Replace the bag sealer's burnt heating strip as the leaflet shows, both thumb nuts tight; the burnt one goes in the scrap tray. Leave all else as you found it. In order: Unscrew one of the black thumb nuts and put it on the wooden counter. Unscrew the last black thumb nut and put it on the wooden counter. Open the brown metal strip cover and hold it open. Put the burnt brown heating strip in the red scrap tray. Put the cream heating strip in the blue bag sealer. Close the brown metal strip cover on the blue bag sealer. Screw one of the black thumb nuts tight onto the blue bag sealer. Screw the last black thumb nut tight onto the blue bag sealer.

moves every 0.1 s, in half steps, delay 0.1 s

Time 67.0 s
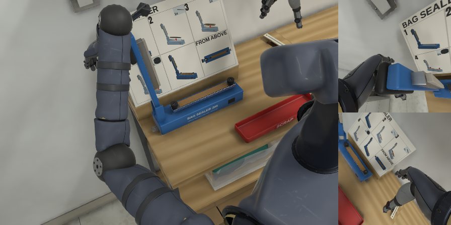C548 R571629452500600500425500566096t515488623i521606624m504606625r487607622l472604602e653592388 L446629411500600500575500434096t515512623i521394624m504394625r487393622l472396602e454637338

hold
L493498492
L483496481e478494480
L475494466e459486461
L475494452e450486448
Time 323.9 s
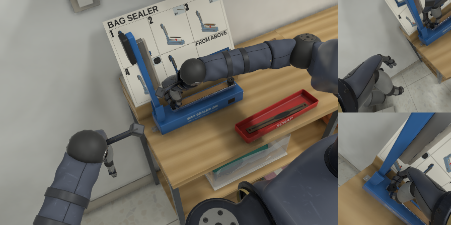C548 R484680421500600499460501592020t514529624i524564625m506563625r490540563l479540556e572632412 L443656353500600500541500409070t515495624i524411625m507411625r490460566l479461560e433625254

R500500500500550500500t501499500i500502500m500502500
R500498500499494498500t501498500i500504500m500503500e505492502
R503500501499446498500t501497500i500504500m500503500e540490524
R503500501500414500500
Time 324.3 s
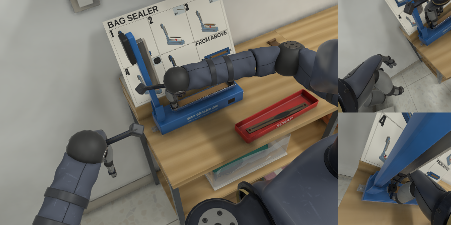C548 R483679421500600500477500597024t514527624i524566625m506565625r491540564l479540557e571632411 L443656353500600500541500409070t515495624i524411625m507411625r490460566l479461560e433625254

R503500501500396500500t500501500i500499500m500499500
R502500499500392500500i500499500m500501500r500500501l500500501e571504528
R502500499498398501500t501505500i500496500m500497500r500500502l500499502e553496519
R500498500499416503500t501501500i500501500m500501500
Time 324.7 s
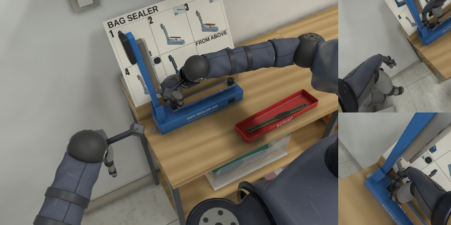C548 R484680421501600500417501556025t514527624i524567625m506566625r491540564l479539558e585632417 L443656353500600500541500409070t515495624i524411625m507411625r490460566l479461560e433625254

R499496503499448503500t501504499i500499500m500498500r499500500l500500501
R500498500499500503500t501507498i499497499m500497499r500500497l500501498
R500500500500548500500t501511498i499495499m500495499l501500497
R499500498500584500500r500500497l501501497e469502490
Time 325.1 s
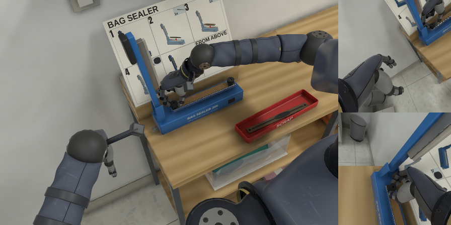C548 R484679422500600500407500538021t515530624i524566625m506564624r490540564l478539558e586632417 L443656353500600500541500409070t515495624i524411625m507411625r490460566l479461560e433625254

R497498499500604500500i499495499m500496499r500500497l501501498
R497500499500610500500i499494499r500500497l500500498
R497500499502604499500t502507498i500496499m500497499r500500499l500500499
R497498499502588499500t501502499i501500500m499500500r500500501l500499501
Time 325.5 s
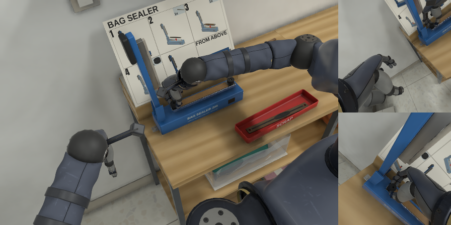C548 R484679421500600499458501591019t513530624i523565625m506563624r490540561l479540555e573633412 L443656353500600500541500409070t515495624i524411625m507411625r490460566l479461560e433625254

R498498501502556499500t501500500i500502500m500502500
R498500501502500499500t501498500i500504500m500503500
R499500503500450500500t502498500i499505500m501504500r500500501e535494522
R501500502498416501500i500502500
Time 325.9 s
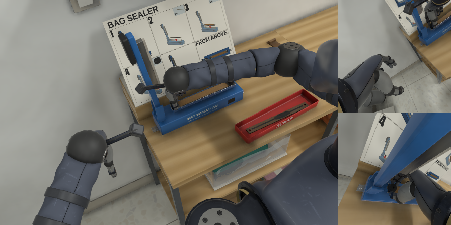C548 R483679421500600500478500598024t513528624i524567625m506565625r490540562l479539556e571633411 L443656353500600500541500409070t515495624i524411625m507411625r490460566l479461560e433625254

R503500501500398500500t501501500i500498500m500501500
R503500501500394500500t500502500m500499500e571506528
R503500501500398500500t501504500i500497500m500496500r500501504l500500503e556492521
R500498500499414503500t501501500m500499501
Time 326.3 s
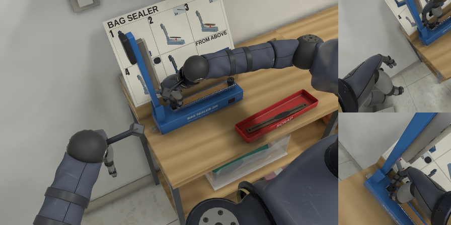C548 R484679422501600500418501557024t514527624i524566625m507567625r491540563l479539556e585633417 L443656353500600500541500409070t515495624i524411625m507411625r490460566l479461560e433625254

R500498500499436503500t501504499m499500500r499501502
R501500502499466503500t501509498i500497499m499499499r499500498l500501499
Rt501511497i499496499m500497498l501500497
Rm500497499r500500497l501500497
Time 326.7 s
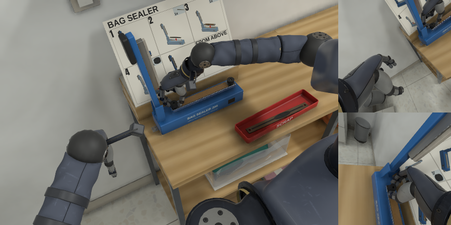C548 R484679422500600500402500522021t516530624i524566625m506565624r490540565l478540558e588635417 L443656353500600500541500409070t515495624i524411625m507411625r490460566l479461560e433625254

R498500501500500500500t500510497i499495499m500497499r500500497l501501498
Rt500509498r500500497l501500498
Rr500500497l500500498
R500500500500504500500l500500498
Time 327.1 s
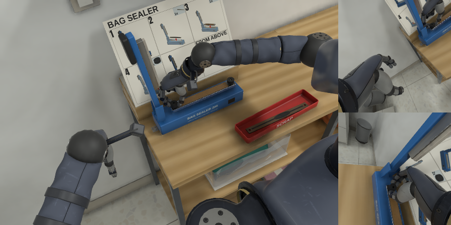C548 R484679422500600500402500522020t516530624i523565625m506564624r490540561l479540555e588635417 L443656353500600500541500409070t515495624i524411625m507411625r490460566l479461560e433625254

R501500497500518500500r500501497l500500498
R501500497499538498500
R499500498499568498500r500501497l500501498e478504493
R499500498500594500500t502506499i500497500m500499500r500501498
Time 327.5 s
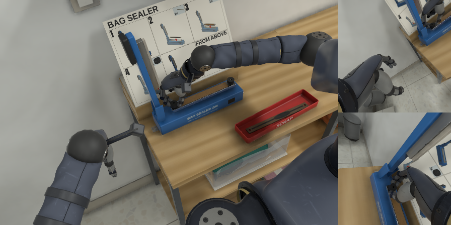C548 R484679421500600500409501542019t514531624i524565625m506564624r490541558l479540553e587634417 L443656353500600500541500409070t515495624i524411625m507411625r490460566l479461560e433625254

R499500498500606500500i500497499
R497500499502608499500t502505499
R497500499501600497500t501502499i499499499
R499500498501580497500t500500499i500501500m500501500r500500501e431476465
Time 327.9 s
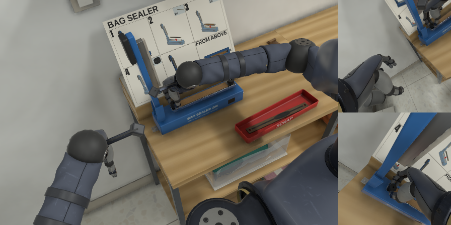C548 R484679421500600499472500596020t514530624i524565625m506565624r490542557l478541552e571635411 L443656353500600500541500409070t515495624i524411625m507411625r490460566l479461560e433625254

R500500500502524499500t500499500i500503501m500502500
R500500500500464500500t501497500i500504500m500504500
R503500503499422498500
R505500502499400498500t501500500i500499500m500499500
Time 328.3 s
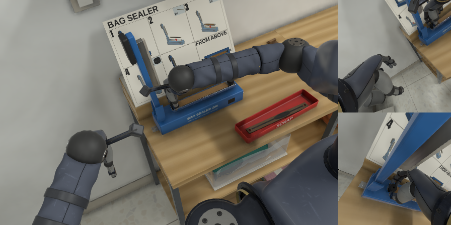C548 R483679421500600500467500594025t514528624i524568625m506567624r490541558l478541552e570632411 L443656353500600500541500409070t515495624i524411625m507411625r490460566l479461560e433625254

R503500501500394500500t501499500i500498500m500499500r500500502l500499504
R502500499498396501500t501503501m500498501r500499508l501498508e565504522
R500500500499410503500i500496500m500497501r500499508e539494514
R501498502499434503500t501504499i500499500m500499500r500499505
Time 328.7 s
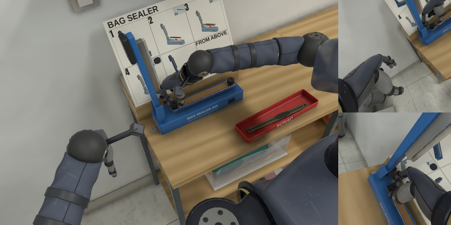C548 R484679421501600500408501539023t515529625i524567625m506566625r490540564l479539558e587633417 L443656353500600500541500409070t515495624i524411625m507411625r490460566l479461560e433625254

R501498502501484502500t501508498i499496500m500497499r500500499l500501499
R500500500500536500500t501511497i499494499m500496498r500500497l501500497
R499500498500574500500t500509497e474498492
R499500498500594500500t501510497i499493498m500495498r500500497l501500497
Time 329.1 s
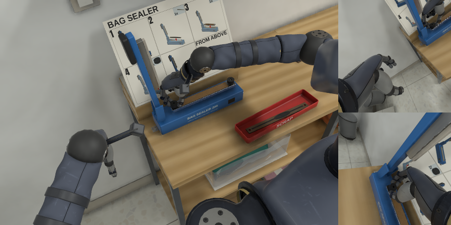C548 R484679421501600500416500554019t514531624i524566626m506565625r490540563l479539557e585633417 L443656353500600500541500409070t515495624i524411625m507411625r490460566l479461560e433626254

R497498499500604500500m500495499r500500497
R498498501500608500500t502508498i499494498m500496499
R498498501502594499500t501504500i500498500m500499500r500500501l500500501
R498498501502572499500t500501500i500501501m500502500e435492466
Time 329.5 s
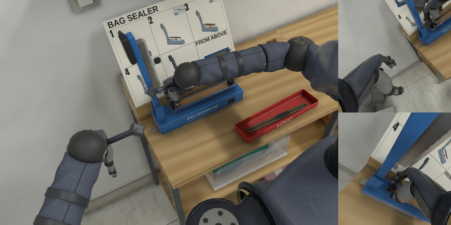C548 R484679421500600500475500597020t513530624i524564625m506564625r490540560l479539555e570633411 L443656353500600500541500409070t515495624i524411625m507411625r490460566l479461560e433626254

R500498500500522500500t500499500i500503501m500503500
R500500500499468498500t501498499i500505500m500504500r500500501
R503502503499428498500t501497500m500503500
R503500501500404500500t501500500i500501500m500501500
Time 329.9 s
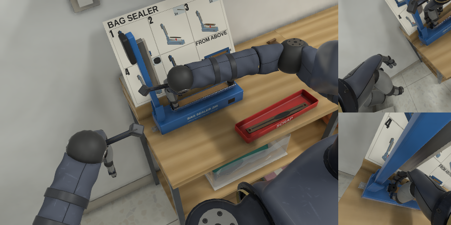C548 R483679421500600500462500593026t513527624i524569626m506568625r491540562l479539556e573632412 L443656353500600500541500409070t515495624i524411625m507411625r490460566l479461560e433626254

R504500501500394500500t500501500m500499500e577502532
R502500499500394500500t501501500i500497499m500499500r499500504l500500503
R500498500499406503500t501503500i500495499m500496500e548498515
R501498502499426503500t501502500i500497499m501500500
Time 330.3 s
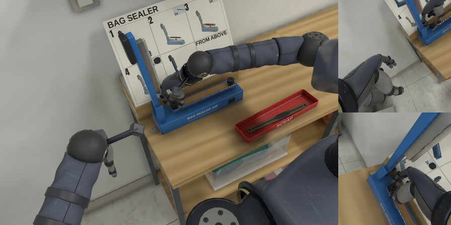C548 R484679421501600500409501541024t514528624i524566625m506567625r490540565l479539559e586633417 L443656353500600500541500409070t515495624i524411625m507411625r490460566l479461560e433625254

R501498502499474503500t501506499i499496499m500498499r500500499l500500499
R500502500498526501500t501509498i499495499m500497499r500500497l500500497
R499500498500568500500t501508498m500497499l501500497
R500500500500592500500r500500497l501501497
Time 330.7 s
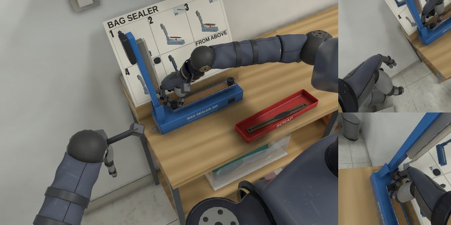C548 R484679421500600500414500551020t514531624i524565625m506565624r490540563l479539557e585632417 L443656353500600500541500409070t515495624i524411625m507411625r490460566l479461560e433625254

R498500501500604500500t502508498i499494499m500497499r500500497
R498500501502608499500l500500498
R498500501502598499500t501504499i500498500m500499500r500500499l500499500
R498500501499578498500t500501500i500501500m500501500r500500502l500499501
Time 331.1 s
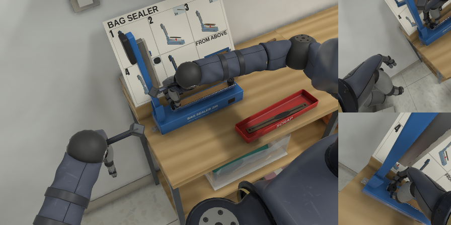C548 R483679421499600500472500596020t514530624i524564625m506564624r490540561l479540555e571632411 L443656353500600500541500409070t515495624i524411625m507411625r490460566l479461560e433625254

R500498500499534498500t500499500i500503500m500503500r500500502
R501500502501480497500t501498500i500504500m500504500
R503500503500434500500t501497500i500504500e553492530
R503500501500406500500t501501500i500500499m500499500
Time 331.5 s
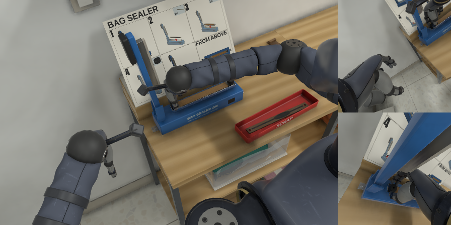C548 R483679421500600500466500594026t514527624i524568625m506568624r490540563l479539556e572632412 L443656353500600500541500409070t515495624i524411625m507411625r490460566l479461560e433625254

R504498501500394500500i500499500
R502500499498392501500t500502500e566504526
R500500500498404501500t501502500i500497501m500497501r500500504l500500504e550498516
R501498502501422502500t501501500i499500500m500501501
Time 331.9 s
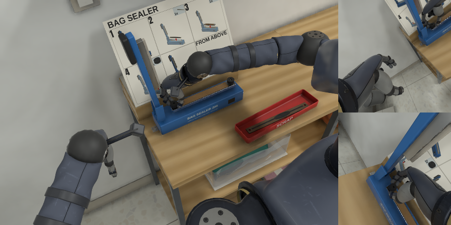C548 R484679421501600500410501544023t514529624i524567626m506566625r490540563l479539557e586632417 L443656353500600500541500409070t515495624i524411625m507411625r490460566l479461560e433625254

R500498500499448503500t501506499i499498499m500499500r500501502l500500502
R500500500499478503500t501510497i499496498m500497498r500500497l501501498
Rt501509498i500496499r500500497
Rt500509498r500500497l501501497
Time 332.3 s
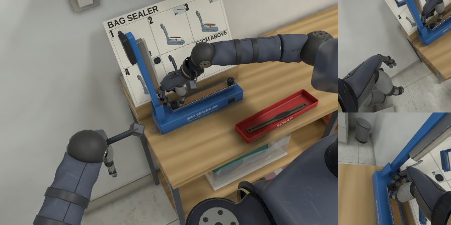C548 R484679421500600500402500522020t516531624i523566625m506565624r490540564l479540557e588633417 L443656353500600500541500409070t515495624i524411625m507411625r490460566l479461560e433625254

Ri500496499r500500497l500500498
R500498500500514500500t500510497l500500498
R500500500500538500500i499495499m500497499r500500497l500500498
R499500498499566498500m500496499r500500497l500501498e481500494
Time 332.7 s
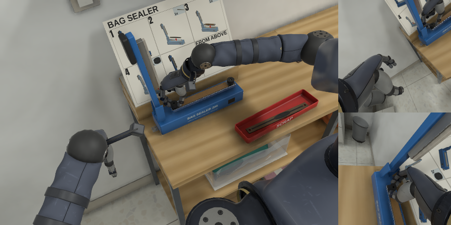C548 R484679421500600500406500535019t515531624i524565625m507565624r490540561l479540555e587633417 L443656353500600500541500409070t515495624i524411625m507411625r490460566l479461560e433625254

R497500499499592498500l500501498
R498500501500606500500r500501497l500501498
R500500500502610499500t503510498l500501498
R500500500502600499500t502505499i500498500m500498500r500500499l500500499
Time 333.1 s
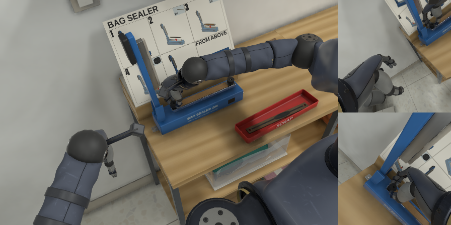C548 R484679421500600499455501589019t514531624i523565625m507564624r490541557l478541552e575633413 L443656353500600500541500409070t515495624i524411625m507411625r490460566l479461560e433625254

R500500500502582499500t500501500i500501500m500501500r500499501l500500501
R501500502501540497500t500499500i500502500m500502500
R501502502501484497500t500498500i500503500m500503500
R503502501499438498500t501497500i500504500m500503500r500500501e552496528
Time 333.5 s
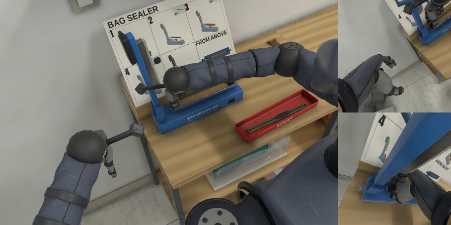C548 R483679421500600500486500599022t513529624i524566625m507566625r490540558l478541553e567633409 L443656353500600500541500409070t515495624i524411625m507411625r490460566l479461560e433625254

R503502501499408498500i500502500
R503500501500394500500t500501500i500499500m500499500
R502500499498392501500t501500500r500500502l500500502e569502527
R501500502498402501500t501503500i500496500m500496500r500501507l501498506e551492518
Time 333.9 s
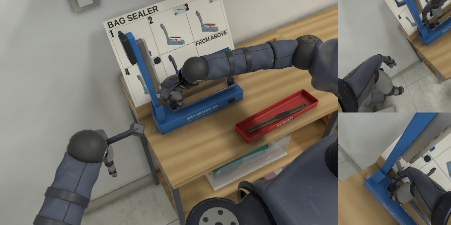C548 R484680421501600500420501560025t514528624i524568625m507567625r490540559l478541553e583634416 L443656353500600500541500409070t515495624i524411625m507411625r490460566l479461560e433625254

R501496502499420503500t501500500i500498500m500499500l501498506
R501496502499458503500t501505499r500501504
R500498500499512503500t501508498i499497499m499498499r500501499l500500499
R499500498500556500500t501509498r500500497
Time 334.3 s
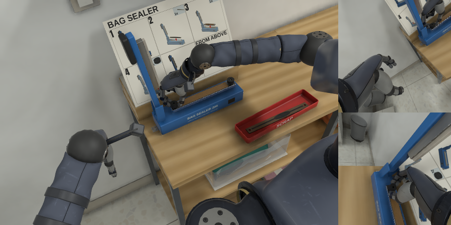C548 R484679422500600500405500530022t515529624i524566625m507566625r490541565l479539559e587633417 L443656353500600500541500409070t515495624i524411625m507411625r490460566l479461560e433625254

R499500498500586500500t501504499i500498499m500499500l501500497
R498500501500602500500t502505499i500497499m500499500r500500497l501501498
R498500501500608500500t502506498i500496499m500498499r500500497l501501498
R498498501502602499500t501504499i499498499m500499499r500500499l500500499
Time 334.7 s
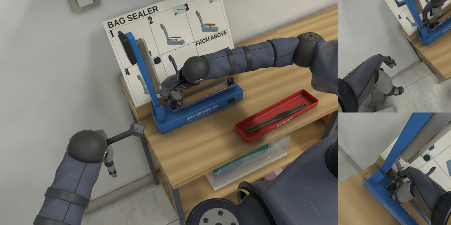C548 R484679421500600499451501587020t514530624i524566625m506565624r491541561l479540556e576632414 L443656353500600500541500409070t515495624i524411625m507411625r490460566l479461560e433625254

R498498501502584499500t500501500i499500500m500501500r500500501l500499501
R500498500502550499500t500499500i500502500m500502500r500500502
R500498500501496497500t501498500i500504501m500503501
R503500501499448498500m500503500e542494523
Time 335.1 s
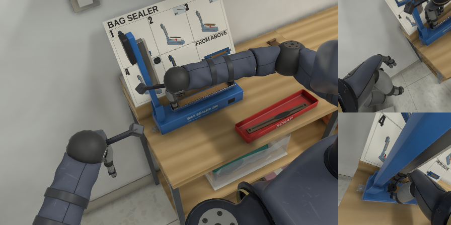C548 R483679421500600500483500599024t514529624i524567625m506566624r491541562l479539557e568633409 L443656353500600500541500409070t515495624i524411625m507411625r490460566l479461560e433625254

R503500501500414500500i500502500
R503500501500396500500t500501500i500498500m500499500
R503500501500392500500t500502500e571504528
R502498499498400501500t501503500i500496500m500497501r499500503l500500503e558494520
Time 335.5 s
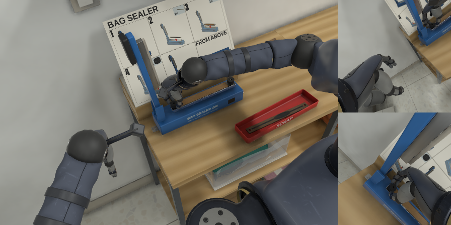C548 R484679421501600500423501563024t514528624i523568625m506567625r491541563l479539557e583633416 L443656353500600500541500409070t515495624i524411625m507411625r490460566l479461560e433625254

R502498499499416503500i500496500m500497501
R500498500499446503500i500499500m501500500
R500500500499500503500t501505499i500497499m500499499r500500499l500500499
R499500498500548500500t500509497i499495498m500497498r500500497l501500497
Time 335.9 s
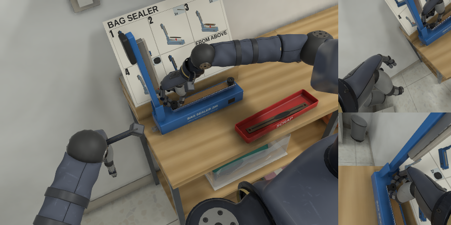C548 R484679421500600500405500532022t515530624i524566625m507566625r490541565l479539559e587633417 L443656353500600500541500409070t515495624i524411625m507411625r490460566l479461560e433625254

R499500498500582500500
R500500500500600500500t501509498i499494499m500495499r500500497l501501497
R498500501500608500500r500500497
R498500501502606499500t501506499i500496499m500497499r500500498l500500499
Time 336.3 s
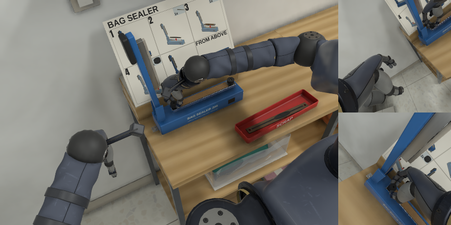C548 R484679421500600499448501585019t514531624i524565625m506564625r490540561l479540556e577632414 L443656353500600500541500409070t515495624i524411625m507411625r490460566l479461560e433625254

R500500500502588499500t500502499i500500499m500500499r500500501l500499501
R500500500502558499500t500500499i500502500m500502500
R500500500499506498500t501499499i500503500m500503500e490494495
R503500501499456498500t501499500i500503500m500503500e534494520
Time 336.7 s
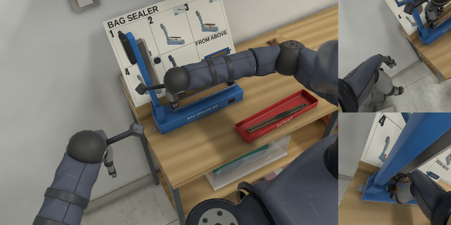C548 R483679421500600500485500599023t513529623i524567625m506567625r490540562l479539556e568632409 L443656353500600500541500409070t515495624i524411625m507411625r490460566l479461560e433625254

R503500503500418500500t501499500
R503500501500398500500t500502500i500499500m500499500e578502536
R503500501500394500500
R500500500500396500500t501502501m500498501r500500504l500500503e558502520
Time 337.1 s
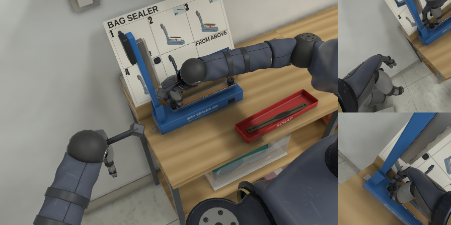C548 R484679421501600500425501567023t514529623i524567625m506567625r490540562l479539557e582632416 L443656353500600500541500409070t515495624i524411625m507411625r490460566l479461560e433625254

R500500500499412503500t501497501i500497501m500496501
R501498502499434503500i500496501e524502507
R501498502499462503500t500502500i499500500m500499500
Rt501507499i499499499m500499499r500500498l500500499
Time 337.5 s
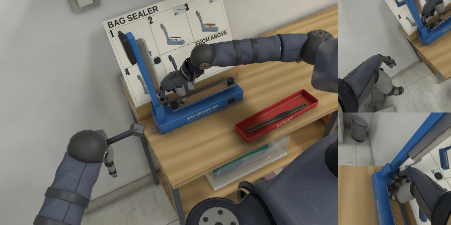C548 R484679421500600500403500522023t515527624i524566626m506565626r490540566l478539559e588632418 L443656353500600500541500409070t515495624i524411625m507411625r490460566l479461560e433625254

Rt501512497i499497498m500497498r500500497l501500497
hold
R500500500500504500500t501510498i499494499m500495498r500500497l501501497
R499500498500526500500r500500497l501501497
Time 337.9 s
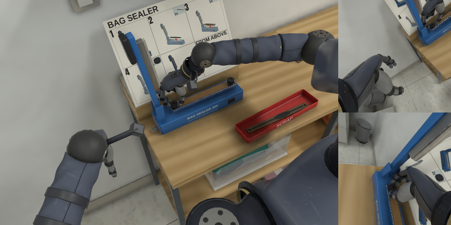C548 R484679421500600500403500523019t515531624i524566625m506565625r490540563l479539557e588633418 L443656353500600500541500409070t515495624i524411625m507411625r490460566l479461560e433625254

R499500498500554500500
R499500498499582498500t501510497r500500497l500500498e469508490
R499500498499600498500l500500498
R499500498500608500500t501509497r500501497l500500498
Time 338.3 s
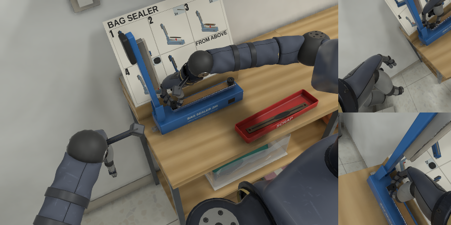C548 R484679421500600499430501571019t514531624i523566625m507565625r490540560l479540554e582633416 L443656353500600500541500409070t515495624i524411625m507411625r490460566l479461560e433625254

R498500501502608499500t501506498i500496499m500496499r500500498
R498500501502592499500t501502500i500499500m500499500r500500501l500500501
R500500500501564497500t501500500i500501500m500501500
R500500500501510497500t501499500i500503500m500503500e485494493
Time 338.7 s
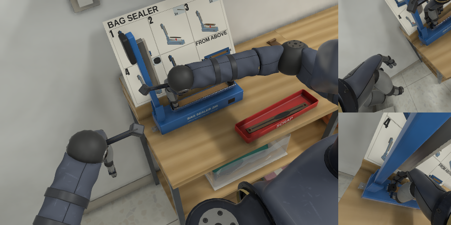C548 R483679421499600500484500599021t514530624i524565625m507565625r490540559l479540553e570634410 L443656353500600500541500409070t515495624i524411625m507411625r490460566l479461560e433625254

R502502499499460498500t501498500i500504500m500504500
R503500501500422500500t501497500i500505500m500504500
R503500503500400500500t500499500i500501500m500501500e581500537
R504500501500392500500t500499500i500499500m500499500r500500502l500500502
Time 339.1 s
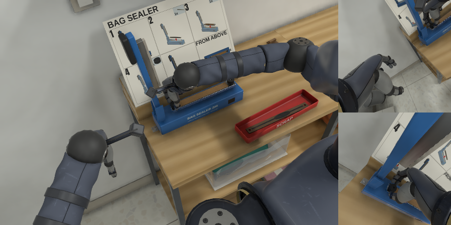C548 R483679421500600500450500587028t514527624i524570625m507569625r490540560l479540554e574633412 L443656353500600500541500409070t515495624i524411625m507411625r490460566l479461560e433626254

R503500501498394501500t501503500i500496500m500497500r500500506l500499506e563498522
R501500502498410501500i500495500m500495500
R499498503501434502500t501502500i500499500m500499500
R500500500499484503500t501505499i500497499m500498499r499500500l501500500
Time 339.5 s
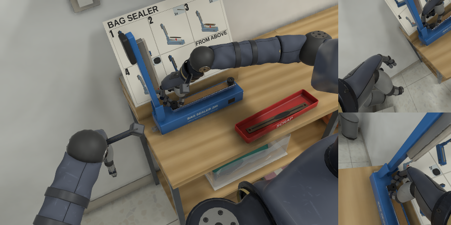C548 R484679421501600501404501528022t515529624i524566626m507565625r490540566l478539560e587634417 L443656353500600500541500409070t515495624i524411625m507411625r490460566l479461560e433625254

R502500499499538503500t500509497i499496498m499497498r500500497l501500497
R501500497500574500500t500511497i499495498
R499500498500594500500i499494499m500495499r500500497
R498498501500606500500t502508498r500500497l501500497
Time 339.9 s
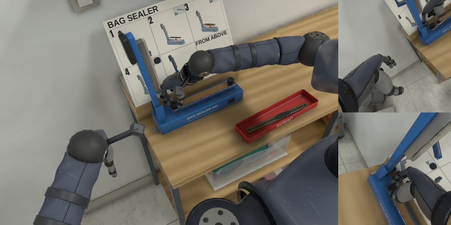C548 R484680421500600500427500568019t514531624i524566625m506565624r490540563l479539557e582633416 L443656353500600500541500409070t515495624i524411625m507411625r490460566l479461560e433625254

R498498501500610500500t502507498i499495499m500496499l500500498
R498498501502594499500t501503499i500499499m499499499r500501500l500500499
R498500501501570497500t500501500i500501500m499501500r500500502l500500502e435492466
R498500501501522497500t500499500i500503500m500503500
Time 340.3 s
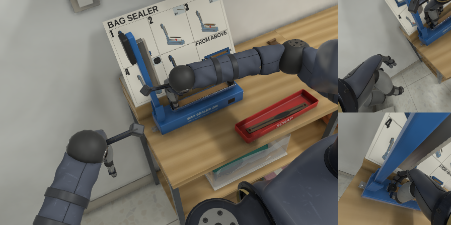C548 R483680421500600500487500599021t514530624i524566625m506565624r490540562l479539556e567632409 L443656353500600500541500409070t515495624i524411625m507411625r490460566l479461560e433625254

R500498500500470500500t500499500i500504500m500504500
R503500501500428500500i500503500
R503502503499402498500t501502500i500498500m500499500
R503500501499394498500t500502499e574504531
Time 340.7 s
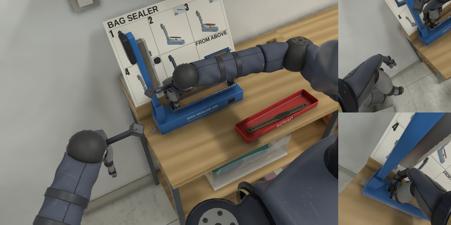C548 R483680421500600500454500589026t514528624i524569625m506568625r490540563l479539557e573632412 L443656353500600500541500409070t515495624i524411625m507411625r490460566l479461560e433625254

R503498501498394501500t501500500i500500501m501500500r500500503l500500503e568496525
R503498501499406503500i500499500m501499500
R501498502499426503500t501503500l500500502e526504508
R498498501499474503500t501508499i500496499m500497500r500501498l500501498
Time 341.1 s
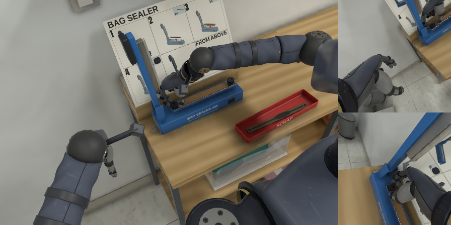C548 R484680421501600500405501530023t515529624i524567625m507567625r490540566l479539560e587633417 L443656353500600500541500409070t515495624i524411625m507411625r490460566l479461560e433625254

R500498500501526502500t501511498i499495499m499496499r500500497l501500497
R499500498500568500500t500508498i499497499m499498499
R497500499500592500500t501509498i499495499m500496499r500500497l501501498
R498500501500604500500t502509498r500500497l501500498
